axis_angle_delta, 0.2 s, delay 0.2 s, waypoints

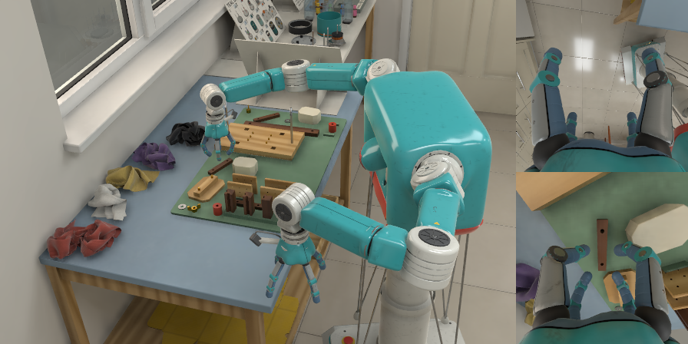R 576 -386 72, 0 0 -100, -1 100 0, 49, tips 0 -31 123, 31 0 123, 0 31 123, -31 0 123. L 384 397 221, 0 0 -100, 51 -86 0, 126, tips 0 73 123, 73 0 123, 0 -73 123, -73 0 123. Base. Camera 459 1419 1224, 0 -82 -57, -100 5 -6

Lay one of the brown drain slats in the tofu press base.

right position: 0.1 0.1 -1.2; rotation: 0.20 0.08 -0.98 0.6; gripper: 3.9; thumb: 0.0 0.5 0.0; index: -0.5 0.0 0.0; middle: 0.0 -0.5 0.0; ring: 0.5 0.0 0.0
left position: 0.1 -0.1 0.0; rotation: 0.16 -0.60 -0.78 0.2
base: 0.0 0.0 0.0
